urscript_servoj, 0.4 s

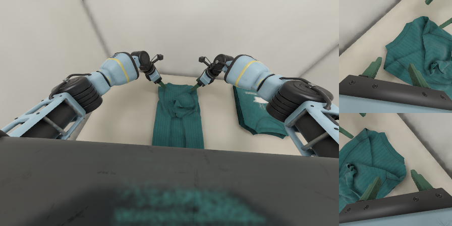R joints 94 18 -89 45 -76 54 -45, 679 -122 868, 22 44 -87, 90 -44 0, 82. L joints 89 13 -75 42 89 -59 -42, 682 87 870, 22 -44 -87, -90 -44 -1, 72. Torso joints 467. Base. Camera 143 5 1371, 53 4 -85, 7 -100 0
servoj([1.6342, 0.3156, -1.5610, 0.7851, -1.3298, 0.9501, -0.7898]) # right
rq_move(66) # right
servoj([1.5526, 0.2247, -1.3140, 0.7403, 1.5484, -1.0311, -0.7337]) # left
rq_move(87) # left
set_torso([0.467])
set_base([0.000, 0.000, 0.0000])

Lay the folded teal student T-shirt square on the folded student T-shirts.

servoj([1.6303, 0.3123, -1.5548, 0.7775, -1.3251, 0.9484, -0.8061]) # right
servoj([1.5521, 0.2003, -1.3058, 0.6868, 1.5477, -1.0172, -0.7223]) # left
set_base([0.000, 0.000, 0.0002])
